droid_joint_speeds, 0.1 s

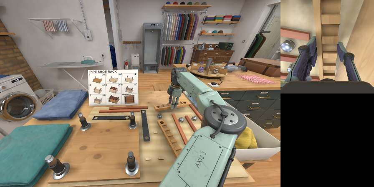R joints 75 106 -93 63 -74 95 84, 697 -427 70, 0 -1 -100, 100 -9 0, 43. Torso joints 618. Base. Camera 242 -28 510, 81 -26 -52, -31 -95 0

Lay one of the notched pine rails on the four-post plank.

[0.23, 0.24, 0.26, 0.52, 0.20, 0.19, -0.19, 0.72, 0.000, 0.000, 0.000, 0.00]
